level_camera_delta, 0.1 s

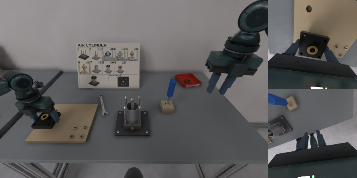R 274 240 304, 0 100 0, 99 0 -17, 28. L -388 429 327, 0 100 0, 100 0 -1, 80. Base. Head 0 38. Camera 497, 0 62 79, 100 0 0

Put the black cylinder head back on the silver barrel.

R500500500 L538459504500500500490 B500500500 E501499
